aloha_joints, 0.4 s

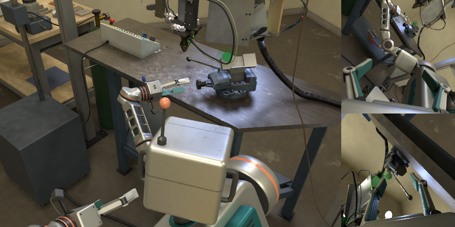R joints 98 -12 35 62 -96 -111 39, 661 -586 72, -46 -89 -2, 46 -22 -86, 75. L joints 89 34 -14 144 -103 91 30, 406 57 109, 7 -93 -36, -71 -29 63, 144. Torso joints 100. Camera -75 417 889, 49 -61 -62, -77 -63 1
[1.551, 0.596, -0.240, 2.509, -1.806, 1.595, 0.529, 1.00, 1.710, -0.207, 0.614, 1.086, -1.668, -1.931, 0.686, 0.52, 0.100]

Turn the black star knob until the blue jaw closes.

[1.556, 0.596, -0.237, 2.510, -1.806, 1.596, 0.532, 1.00, 1.656, -0.264, 0.496, 1.200, -1.619, -1.894, 0.565, 0.62, 0.099]
